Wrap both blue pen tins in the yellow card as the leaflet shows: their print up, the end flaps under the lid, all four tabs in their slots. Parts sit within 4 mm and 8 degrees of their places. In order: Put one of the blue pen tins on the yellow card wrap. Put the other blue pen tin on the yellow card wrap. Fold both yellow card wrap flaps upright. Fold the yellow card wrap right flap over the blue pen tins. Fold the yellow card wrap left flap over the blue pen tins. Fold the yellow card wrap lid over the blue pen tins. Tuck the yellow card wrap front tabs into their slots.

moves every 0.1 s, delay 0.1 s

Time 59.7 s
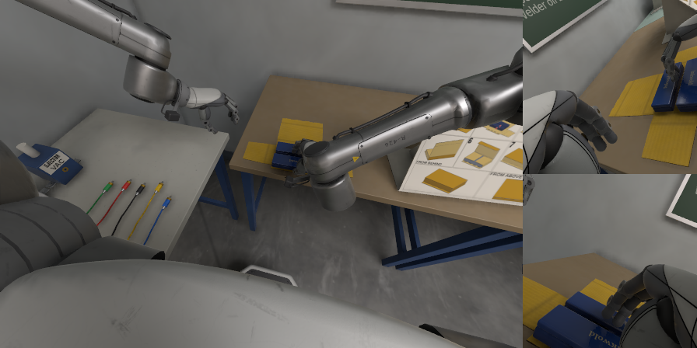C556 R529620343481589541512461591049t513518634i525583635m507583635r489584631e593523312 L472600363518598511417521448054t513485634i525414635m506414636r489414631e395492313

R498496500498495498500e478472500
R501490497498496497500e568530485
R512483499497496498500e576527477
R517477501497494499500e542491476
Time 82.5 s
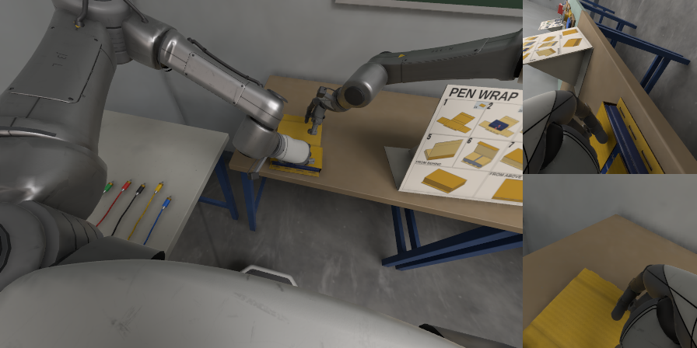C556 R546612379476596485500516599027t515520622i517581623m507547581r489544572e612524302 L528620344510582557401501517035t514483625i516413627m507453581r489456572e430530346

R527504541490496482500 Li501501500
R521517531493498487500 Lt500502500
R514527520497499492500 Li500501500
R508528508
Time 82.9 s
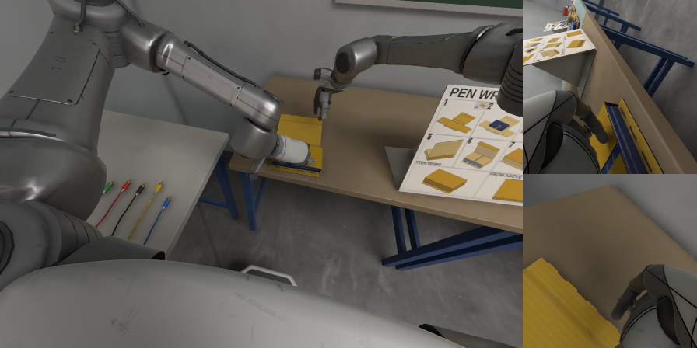C556 R556618393495596472500528596027t515520622i517581623m507547581r489544572e601534311 L528620343511582556401502516035t514484625i517413627m507453581r489456572e429531346

R503523501501500498500 Li500501500
R500513498 Li500501500
hold
Li500501500
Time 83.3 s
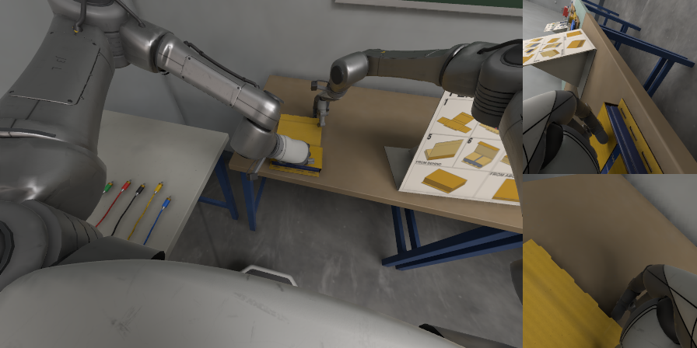C556 R557625393496596472500528596027t515520622i517581623m507547581r489544572e599538312 L528620343511582556401502516035t514484625i516414627m507453581r489456572e429531346

Lt500501501
R500500499
Li500501500
hold
R501499499
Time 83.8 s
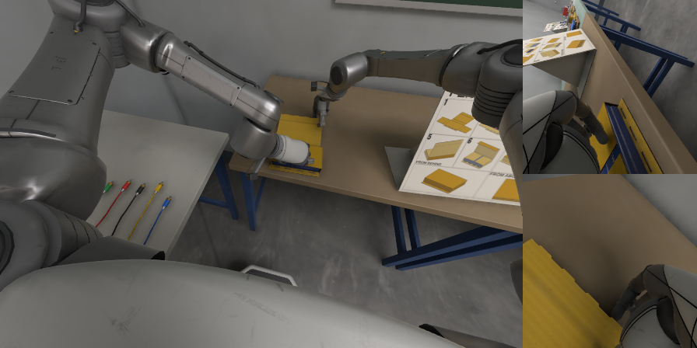C556 R557625393496596473500527596027t515520622i517581623m507547581r489544572e599538312 L528620343511582556401502516035t514484625i516414627m507453581r489456572e429531346

hold
hold
hold
R498499488500500501500 L499502499
R496497479501500502500
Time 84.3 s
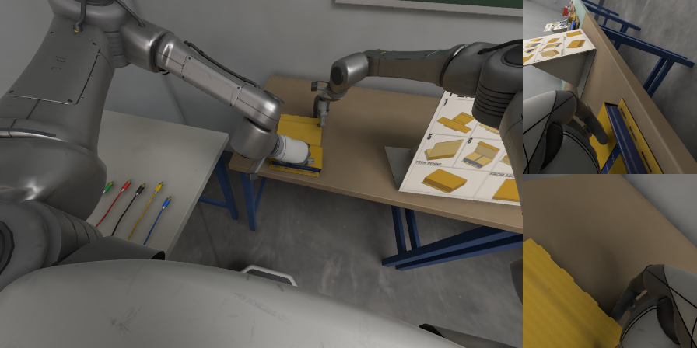C556 R557625393496596473500527596027t515520622i517581623m507547581r489544572e601537311 L528620343511582556401502516034t514484625i516414627m507453581r489456572e429531346

R496486482502500503500 Lt500502501
R498473488501500504500t500499500i500502500 Li500499500
R498464486500499506500t500498501i500503501
R497461480500499507500t500499500i500501500e519481485
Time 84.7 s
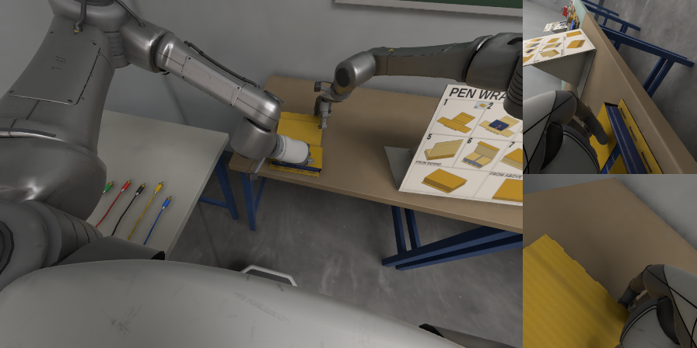C556 R556617386491596475499525597028t515520622i516582624m507547581r489544572e609530306 L528620343511582556401502517035t514484625i516414627m507453581r489456572e429531346

R497461474499499509500t499496503i500503503e523482481
R497462469499498511500t500497502i500502502e528487477
R497466464499498512500t499495504i500505505 Lt500502501
R496471460499498513500t500498501i500502502
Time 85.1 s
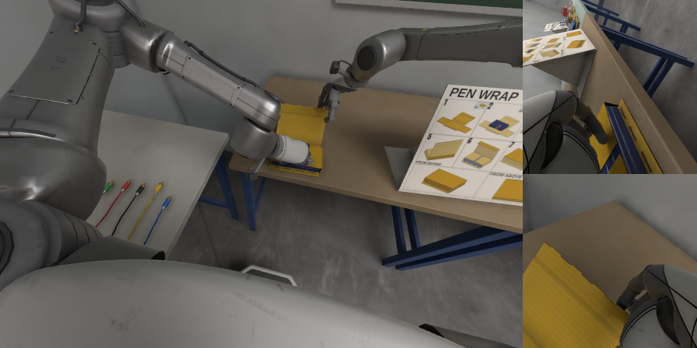C556 R554601374479594475493524597034t514516625i516586626m507547581r489544572e621521295 L528620344511582556401502517035t514484625i516414627m507453581r489456572e429531346

R495477456499498513500t499495504i500504505
R495483454499498513500t500500501i500501502
R494490453499499512500t499496504i500503504e527503469 Li500500501
R494497453499499510500t499497504i500504505e522503472
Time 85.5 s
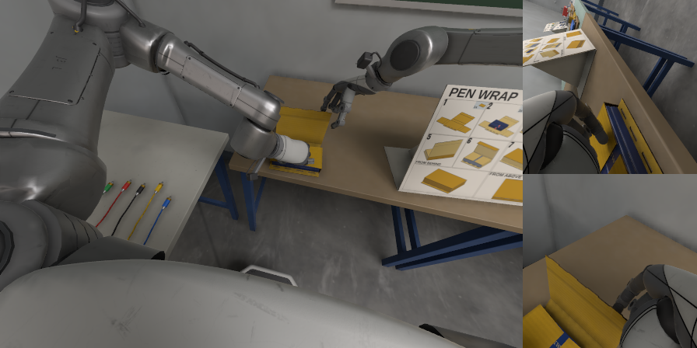C556 R551592355462589475487522597040t513513628i516592631m507547581r489544572e634520281 L527620344511582556401502517035t514485626i516414627m507453581r489456572e429531346

R493504456499499507500i501504505e518506477
R493510461499499505500e512506484
R493513470t500498501i501499501
R494512479i500498500
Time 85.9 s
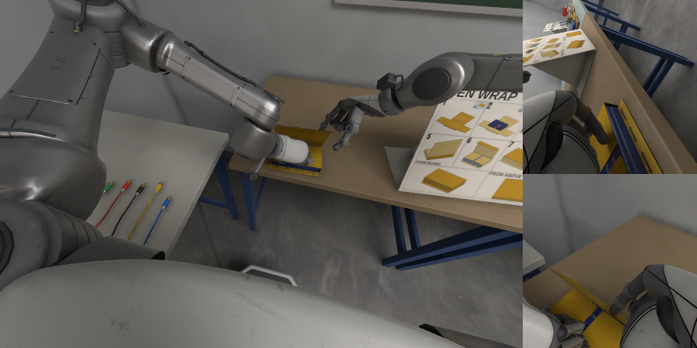C556 R548594337454585475484520597046t512510633i517597637m507547581r489544572e639521272 L527620344511582556401502517035t514485626i516414628m507453581r489456572e429531346

R496508488i500497499 Li500500499
hold
Ri499498498
hold
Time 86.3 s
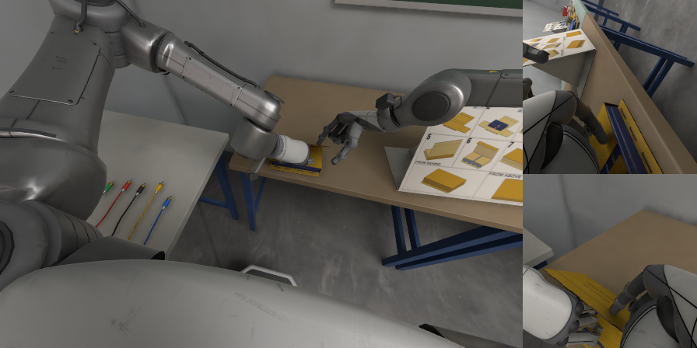C556 R547597333454585474484521596046t512508633i517595636m507547581r489544572e640521272 L528620344511582556401502516035t514485626i516414627m507453581r489456572e429531346

hold
Ri500499499
hold
R498499500 Lt500501501
hold
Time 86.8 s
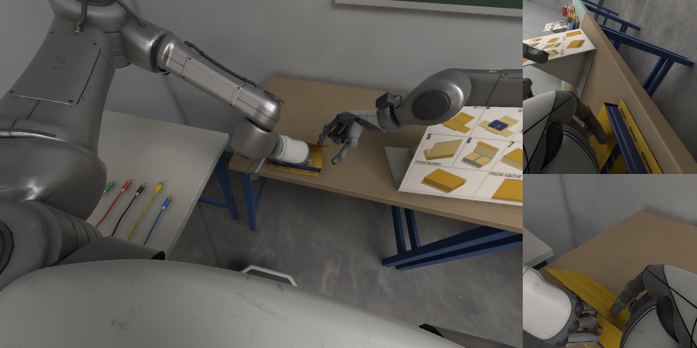C556 R547597333454585474483521596046t512508633i516593634m507547581r489544572e640521272 L527620344511582556401502516035t514485626i516414627m507453581r489456572e429531346

Lt500500501
Li501500500
Ri500500501
R499500498 L499500498i501500501
L498496495
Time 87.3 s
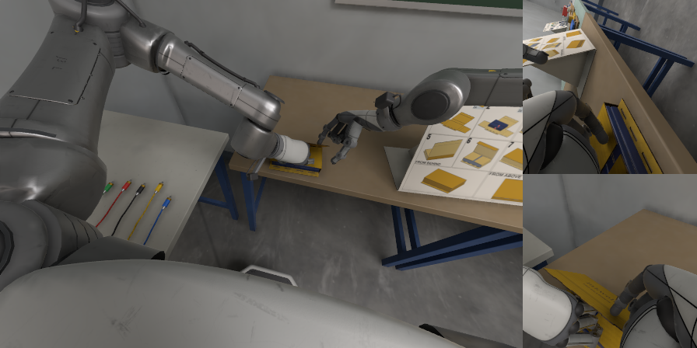C556 R547597333454585474483521596046t512508633i516594635m507547581r489544572e640521272 L527620343511582556401502516035t514485626i517414627m507453581r489456572e429531346

R499503496 L496493488t500500499
R498507491 L494492477t500500499
R497512488 L496492469i499500500
R496518486 L499493467
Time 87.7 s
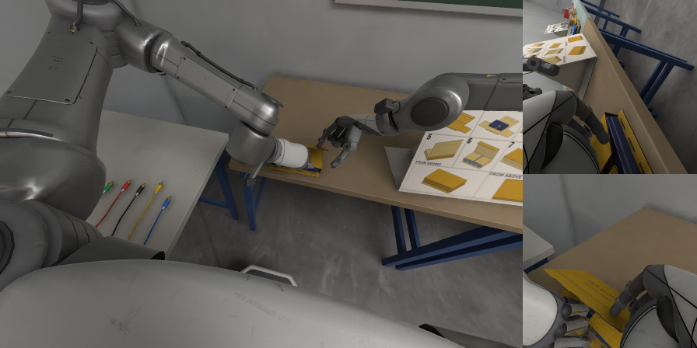C556 R546600330454585474483521596046t512508633i516594635m507547581r489544572e640522272 L526617335511582556401503516035t514485626i517414628m507453581r489456572e429531346

R496523486e498506506 L501491475
R497526488e497507508 L501489488
R497523492e497509509 L502490505500501499500
R498519495e499509507 L504496522
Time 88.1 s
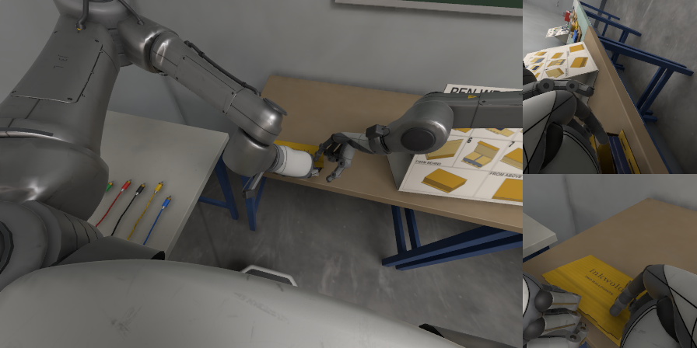C556 R545611326454585474483521596046t512508633i516593635m507547581r489544572e639525274 L527613330512582556401503517035t514485626i516414627m507453581r489456572e431530346

R498513497e498507506 L505503529
R499507498e497504505 L505509527
R500498500499501498500t501503498 L503512519500501499500
R500488502498503494500t500507500i500493500m500500499r500500499 L501512509
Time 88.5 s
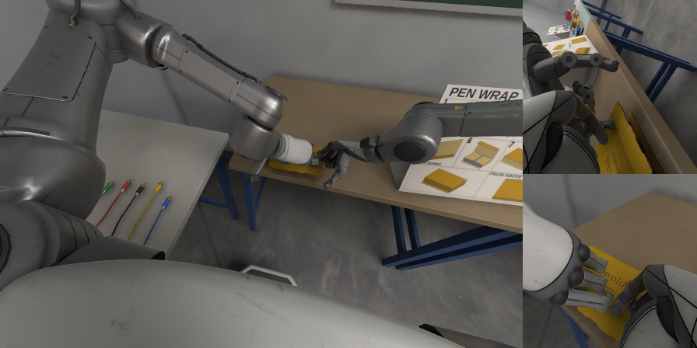C556 R545614325454585474484522596045t512509633i516593635m507547581r489544572e638525275 L529616341513582556402504518035t514485626i516414627m507453581r489456572e429530346

R503485514497505491500t500508500i500492500m500500497r500500497 L499509503
R507488533497505491500t500507500i501492499m500500497 L499505500
R506495547497505491500t500506499i501495499m500500497r500500497
R501503552497505491500t500496497i500505497m500500502r500500502e471501535
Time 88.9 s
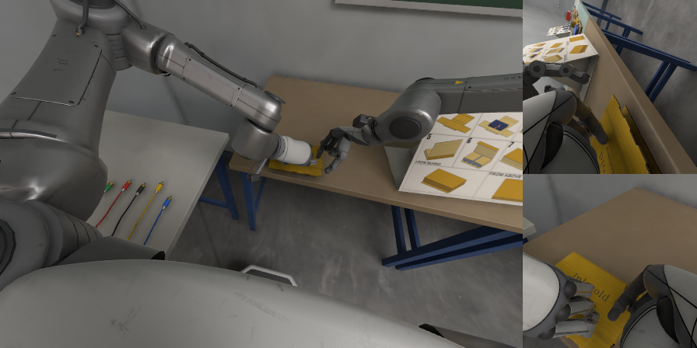C556 R549610338464589472495528596031t513518632i517584634m507547577r489544568e633521283 L529619342513582556402504518035t514485625i516414627m507453581r489456572e429532346

R492509551497506491500t500496496i499504495r500500503
R482514546497506490500t500496496i499503495
R477518534498505490500t501501495i500498495
R476521518498505491500t501503495i500496495
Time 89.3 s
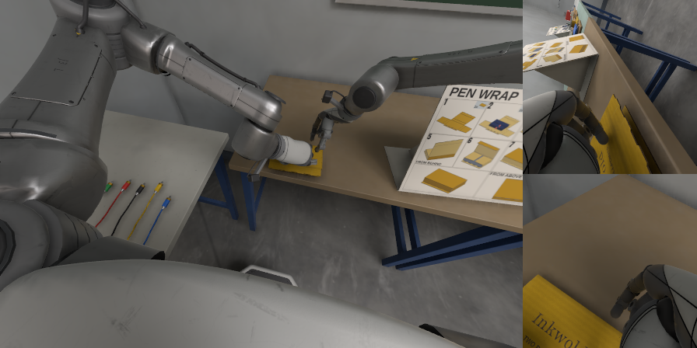C556 R543616358474591469506534594036t513515627i516587628m507547580r489544571e616523299 L529619342513582556402504518035t514485625i516414627m507453581r489456572e429532346

R481517507499505493500t501503496i500496496
R491508501t501503497i500496497
Ri500498499
Rt500502499
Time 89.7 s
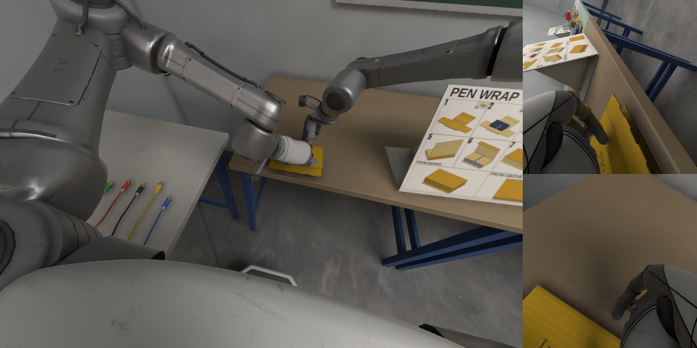C556 R539621360478592469512534593029t514518622i516581623m507547580r489544571e608523305 L529619342513582556402504518035t514484625i516414627m507453581r489456572e430532346

Rt499501503i500496500 L500500499
Rt500507501i501492498m500500497r500500497
R499500499t500499500i500501500m500500501r500499500
R496500497t500500498m500500501r500500501 L499497498
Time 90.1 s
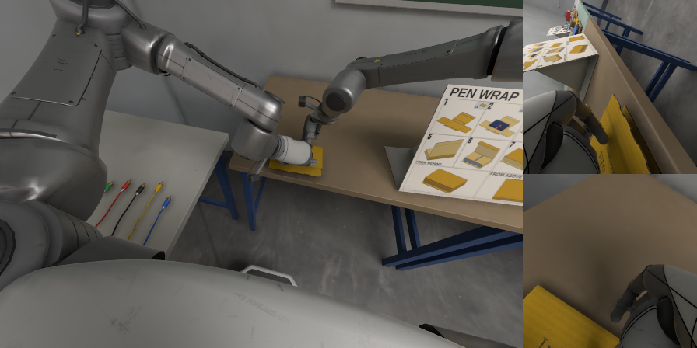C556 R539621360478593469512534593023t515522624i517576622m507547579r489543570e608523305 L529619342513582556402504518035t514484625i516414627m507453581r489456572e429532346

R494501495 L499495497
R494501495 L499496493
R495500495 L499498490
R497499496 L499499489t500499500
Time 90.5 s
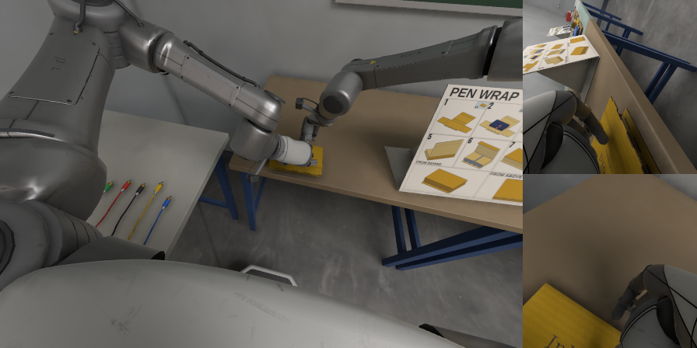C556 R536621358478593469512534593027t515521622i517581623m507547580r489544572e606523306 L529618339513582556402504518035t514485626i516414627m507453581r489456572e429532346

L499499488t500498500
R500499498 L499503490
L499508492t500498500
L499510494
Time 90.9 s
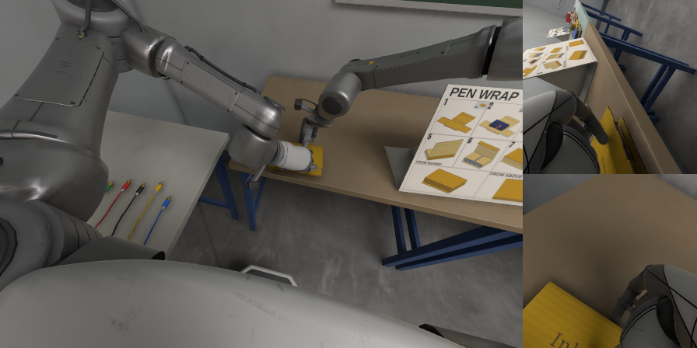C556 R536621358478593469512534593027t515521622i517581623m507547580r489544572e606523306 L528619336514582556402504518034t514483625i516414627m507453581r489456572e430534346

R500499498 L499511495
L499512497t500499500
L499511499
R500500499 L500509502i501500500
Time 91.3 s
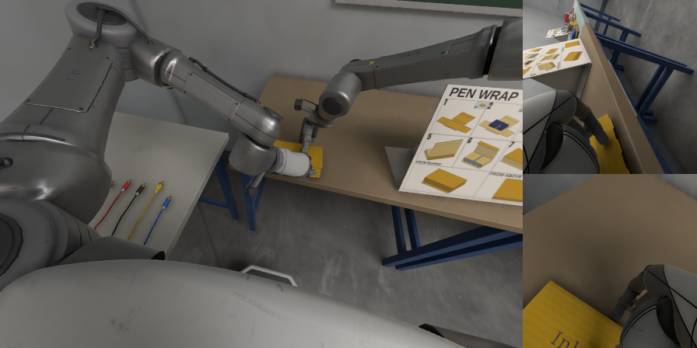C556 R536621358478593469512534593027t515521622i517581623m507547580r489544572e606523306 L528623334514582556402504518032t514482625i516414627m507453581r489456572e430539347

L500506504
L501503505t500501501
R499499498 L501500505t499502501
Ri500499500 L501498505
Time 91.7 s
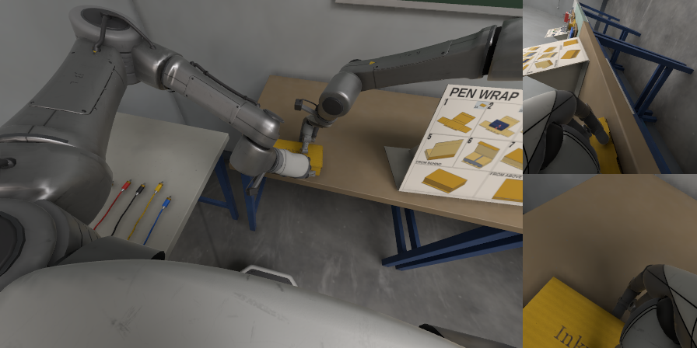C556 R536621357478593469512534593028t515521622i516583624m507547580r489544572e606523306 L528625336514582556402504518032t514482625i517414627m507453581r489456572e430540347

L501497505t500503501
R499500497i500496500 L501497504
L500498503t499503500
R500501497503500499500i501495500e496495501
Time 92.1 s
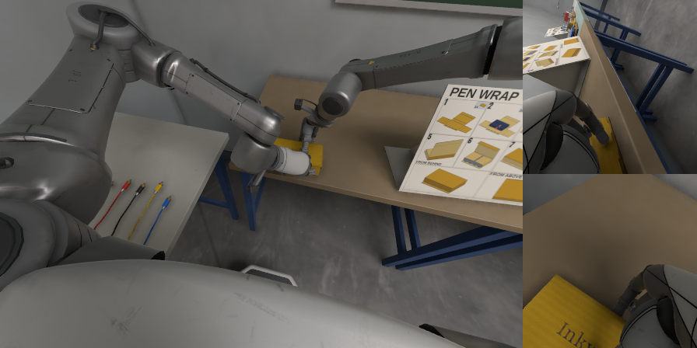C556 R536621357478593469513534593029t515521622i516584624m507547580r489544572e606522306 L529624337514582556402504518034t514483626i517414627m507453581r489456572e430539347

R499502496506500499500i501494499 L500500502
R499502496508500499500i501494499 L500501502i499499500
R499501496507500499500i501493499 L500501501t500502501
R499501496504499499500t500499500i501495499 L500501501
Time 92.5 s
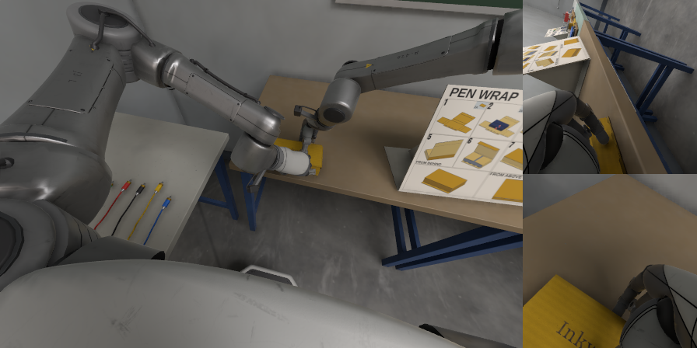C556 R536622357480596479513524596029t515521622i516584624m507547580r489544572e604518306 L529625337514582556402504518035t514485625i517414627m507453581r489456572e430539347

Rt500504500i501492499m500500498r500500498 L500501502t500502501i499499500
R500501499497500500500t500508499i501488497m500500496r500500497 L500501502
R500500501494500501500t500509499i502487497r500500497 L500501501
R500498503492500501500t500507499m500500497r500500497 L500501500i499499500
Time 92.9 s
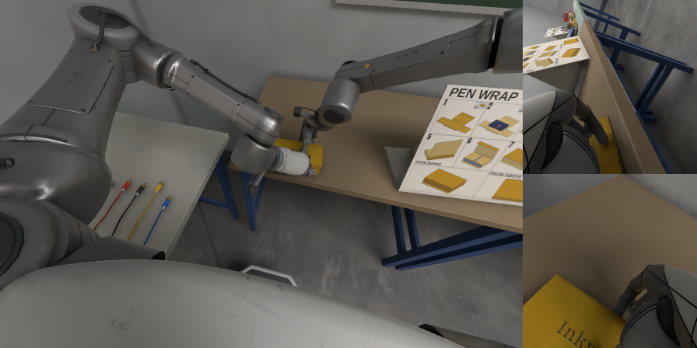C556 R536622358480595476513527595022t516526621i516582623m507547577r489544569e605519306 L529625337514582556402504518035t514485626i516414626m507453581r489456572e430539347

R500497503493500501500t499501500i501492498m500500497r500500497 L499500498
R500497502496500501500t499497501i500497500m500500497r500500497 L498497493
R500497501t498492501i499505501m500500505r500500505e499502501 L498493489t500501500i500499501
R500497500t499493501i499506501 L497490486
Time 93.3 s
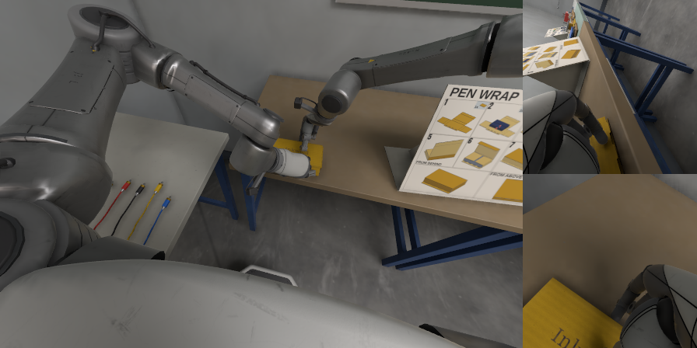C556 R536621359479593469512534593021t516525622i517578623m507547575r489543567e605521306 L528623334513582556402504518037t513486626i515413627m507453581r489456572e430539347

R500497500 L497488485i501501500
Ri500501500r500500501 L498492491t500499500
hold
Ri500499500 L500499499
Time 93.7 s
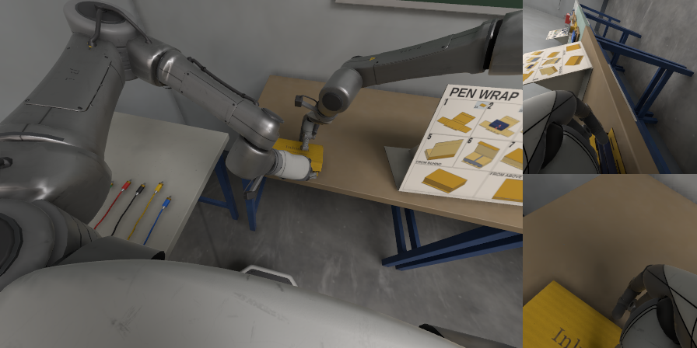C556 R536620360479593469512534593028t515521622i516582623m507547580r489543571e605521306 L527620331514582556402504518036t513485626i516414627m507453581r489456572e430538347

Rt500499500
hold
hold
Rt500499501
R501499498
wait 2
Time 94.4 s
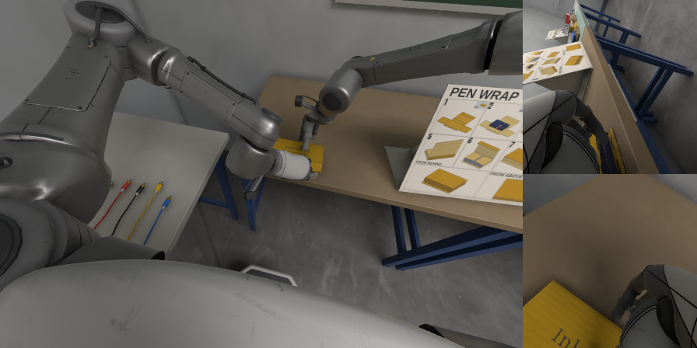C556 R537620359479593469512534593028t515520622i517581623m507547580r489543571e605521306 L527620330514582556402504518036t513485626i516414627m507453581r489456572e430537347

hold
R499501498500501500500 L499497503500501500500
R499503498500503500500 L499495508500502500500
R498502498 L499498511500503500500
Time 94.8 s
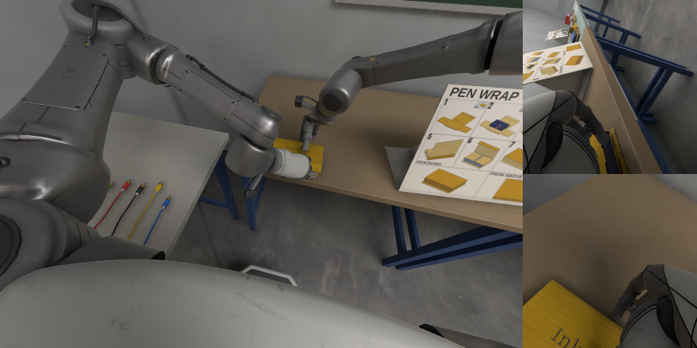C556 R536621359478593469514534593028t515520622i517581623m507547580r489543571e605521306 L527619332514582556402504519036t513485626i516414627m507453581r489456572e429535346

R498501498500502500500 L499503510
R499501498 L500507506500501500500t500500499
R500500498t500501499 L501508503
R500499498 L501508501
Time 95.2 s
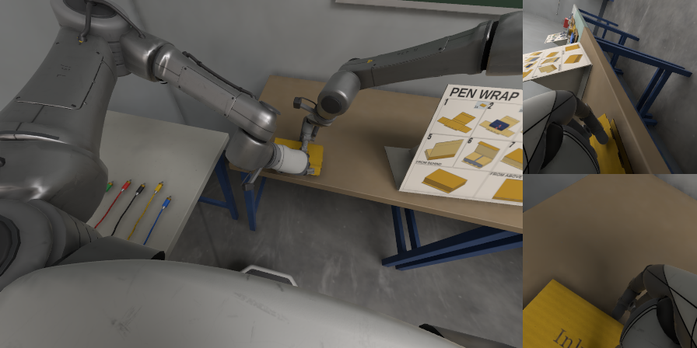C556 R536622359478593470516534593028t515520622i517581623m507547580r489543571e604521306 L527622336515582555402504521036t514485625i516414627m507453581r489456572e428536346

L500508500t500499500
R500499498 L500507500
L500504502
L501501504
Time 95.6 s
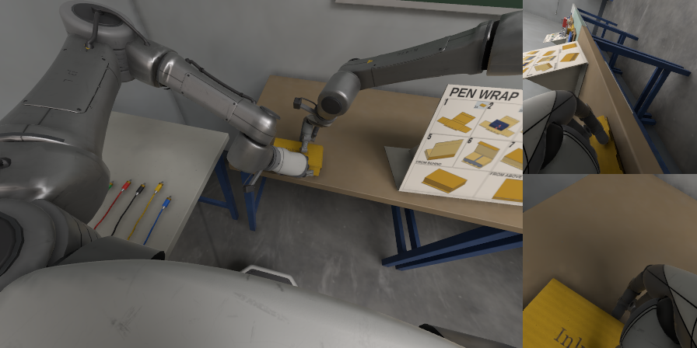C556 R536621358478593470516534593027t515521622i516581623m507547580r489543571e604521306 L527625336515582555402504521035t514484625i516414627m507453581r489456572e428538346

R500499499 L502499504t500500501
L501497504
L501497503
Ri500497500
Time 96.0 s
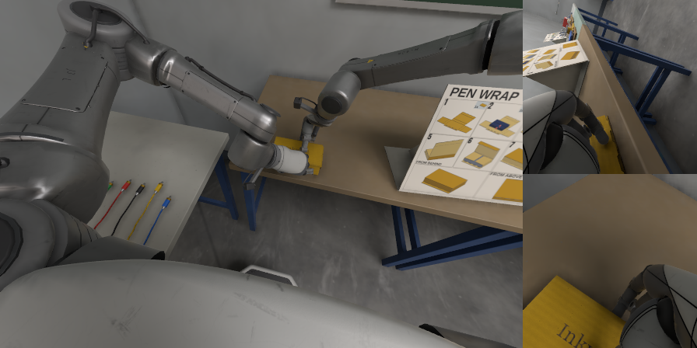C556 R536621359478593470516534593029t515521622i516584623m507547580r489543571e604520306 L528624338515582555402504521034t514484626i517415627m507453581r489456572e428537346

hold
Ri501496500 Lt500501500i499499500
Ri501495500 Li499499501
R499500497
L501499502
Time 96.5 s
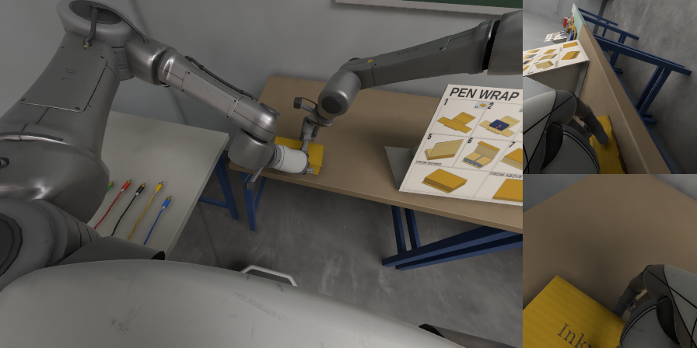C556 R536621359478593470516534593028t515521622i516583624m507547580r489543571e604520306 L528624338516582555402504522035t514485626i516415627m507453581r489456572e428537346

R498500496i501494499 L501499503i499498500
R498500495 L501499503
L501499503i499497500
R499500495i501492499
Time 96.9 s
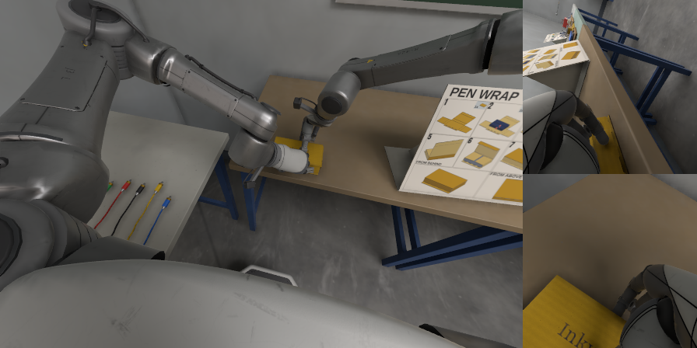C556 R536621358478593470516534593029t515521622i516584624m507547580r489543571e604520306 L528624339516582555402504522035t514485625i516415627m507453581r489456572e428537346

Li499497501
Ri501491499 L500499501
hold
R499500497500500500500
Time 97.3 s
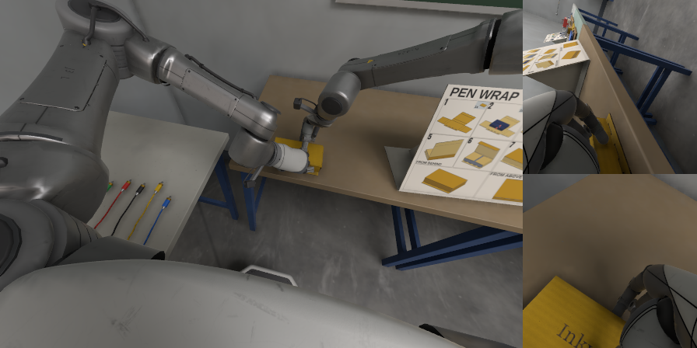C556 R536621358478593470516534593028t515521622i517583624m507547580r489543571e604520306 L528624339516582555402504522035t514484625i516414627m507453581r489456572e428536346

R499501496503500499500i501491498 L501500502
R498502495507500499500
R498502495508500499500 L500501502
R499502495508499499500i501491498 L500502502t500502501
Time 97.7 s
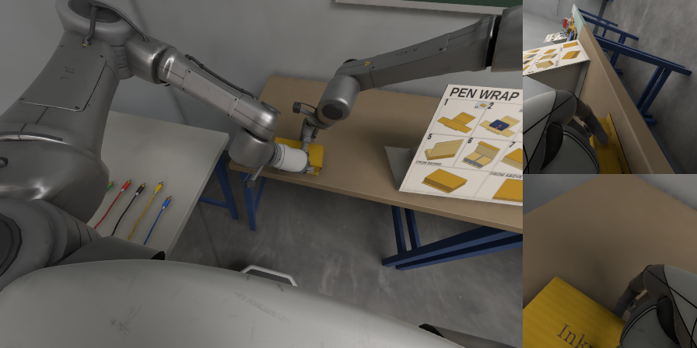C556 R536622358479595478517526595028t515520621i516582624m507547580r489543571e603517306 L528624339516582555403504522035t514484625i516414627m507453581r489456572e428537346

Rt500500501 Le504499500
R499502496e496499502
Ri501490498 L501501502
Li499499500
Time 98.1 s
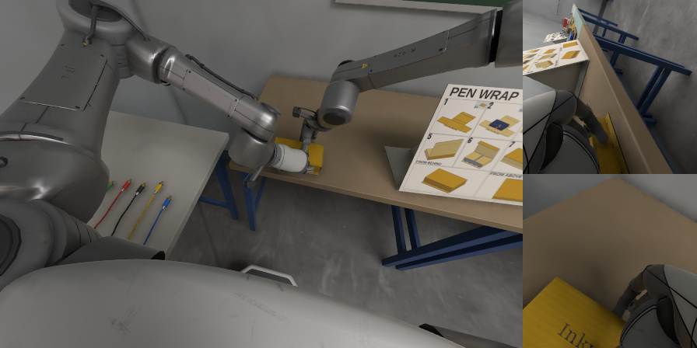C556 R536622358479596481516522596028t515521621i516583624m507547580r489543571e602516306 L528625339516582555402504522035t514484626i516413627m507453581r489456572e429537346

R499502496501500500500t500499502
Ri501489497 L501501503
R499503496502500499500 L501501504
R499503496503500499500i501488497 L501502504
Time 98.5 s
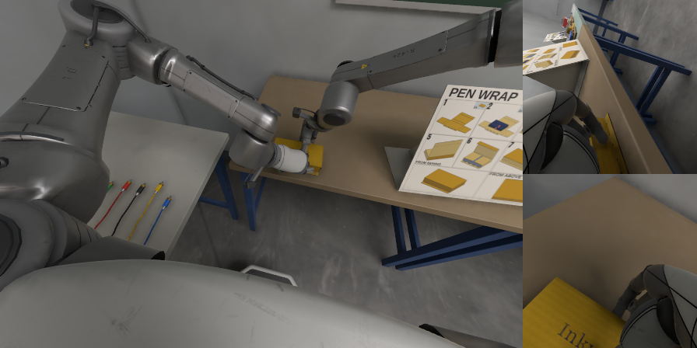C556 R536622358480596482517521596028t515521621i516583624m507547580r489543571e601515306 L528625339516582555402504522036t514485626i516414627m507453581r489456572e429537347

R499504496t500498503
Ri502488496 L501502504
Ri502487496
hold
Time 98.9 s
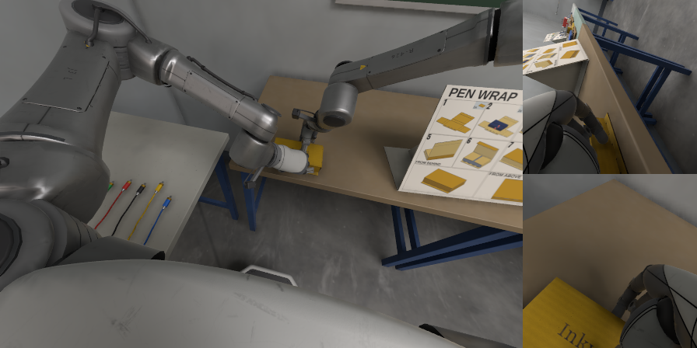C556 R536622358480597483517520597028t515521622i516583624m507547580r489543571e601515306 L528625339516582555402504522036t514485626i516413627m507453581r489456572e429537347

Rt499497503i502487496
Lt500501500i500500501
R499503496497500501500
R499502497492500502500 L500500503
R499501498492500501500i502486496 L500499502
R499500499494500501500i502487496 L500499501
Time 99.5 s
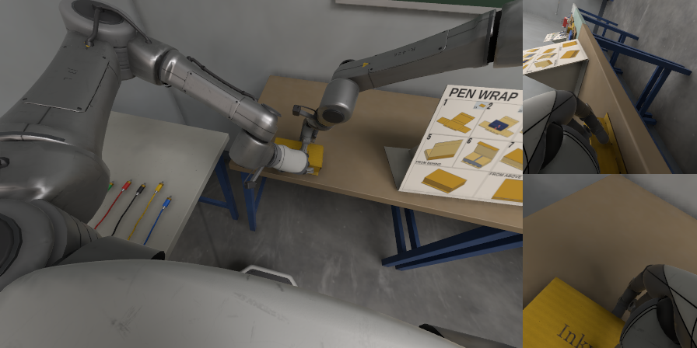C556 R536622358479595476517528594028t515520624i517581623m507547580r489543571e602517306 L528625339516582555402504522035t514485625i517414627m507453581r489456572e429537346

R500499500496499501500 L500498499i499500501
R500498502497499501500t500501499 L499497496t500501501
R501498503t501502498i501493499 L498495492i498499500
R501498503i500497500 L498493490
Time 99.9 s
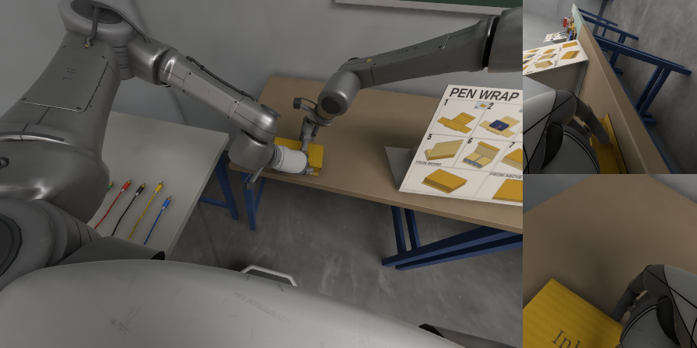C556 R536621359478593470516534593025t514519624i518572620m507547580r489543571e603520306 L527625338516582555402504521036t513486626i516414628m507453581r489456572e428537346

R501498502i499504502 L499495493t500499500
Ri498509503 L499498497i501500499
Ri499509502
Ri499506501 Li501501500
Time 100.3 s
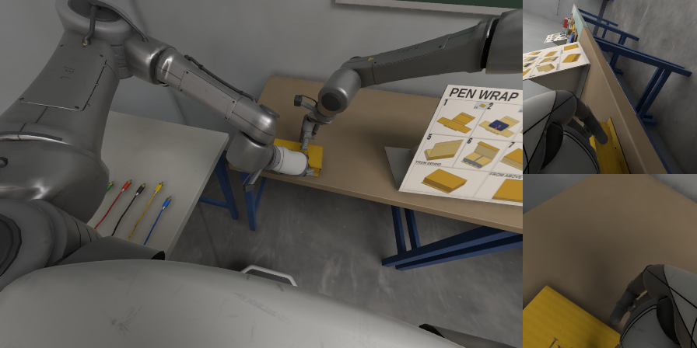C556 R537621360478593470515534593026t515520622i517577623m507547580r489543571e604520306 L527623336516582555402504521036t514485626i516413627m507453581r489456572e428536346

hold
hold
R505488498506498500500 L493490499498497498500
R512478496512495500500 L486482500495493496500
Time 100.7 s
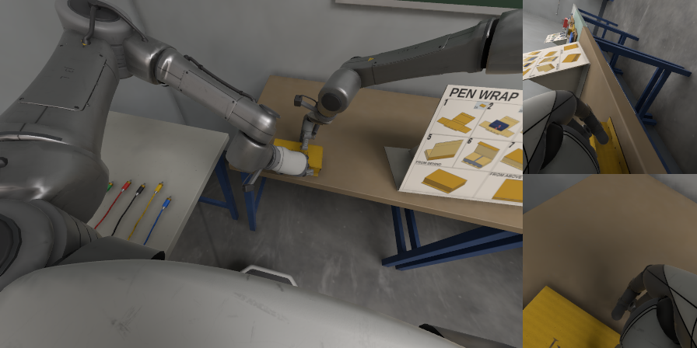C556 R537621360478593471515533593028t515520622i517581623m507547580r489543571e605518305 L527623335515582555402504521035t514485626i516414627m507453581r489456572e426536345

R517478491517492499500 L483481506492488492500
R520485488521490498500 L484485514489484489500
R520491487523489498500 L486489520487482488500
R520496486523489499500 L488492522487481488500
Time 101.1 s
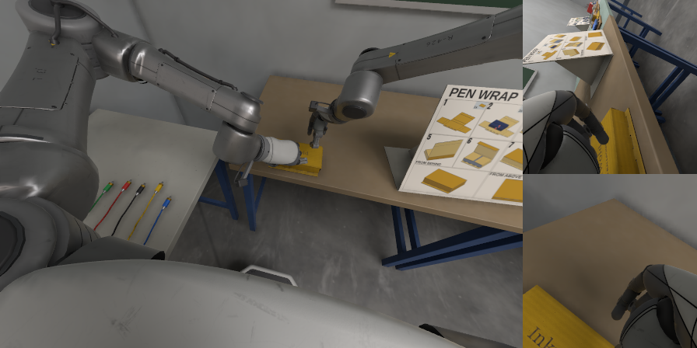C556 R545613358482598495503505600028t515520622i517581623m507547580r489543571e614510296 L520615340516587546402519499035t514485626i516414627m507453581r489456572e411537341

R519501486524489499500 L489495523487481488500
R518503486523490499500 L490497522488482488500
R513505489518492499500 L492498517491486491500
R507507492513495499500e527539483 L495499512494491493500
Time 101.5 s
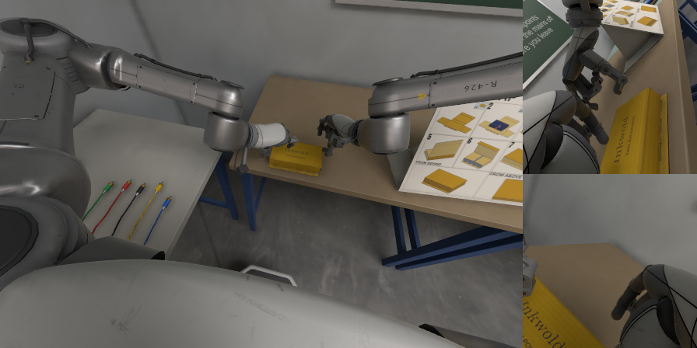C556 R553613354481595525487472595028t515520622i517581623m507547580r489543571e630522285 L515614349521592533411532468035t514485626i516414627m507453581r489456572e401543337

R505509494510496500500e527551480 L495500510495492494500
R504510494509495500500e531568471 L496501510495492495500
R507511495509496500500e528576464 L497501512494491494500e499504500
R507514497506499500500e518567470 L497504518491487491500e495514496
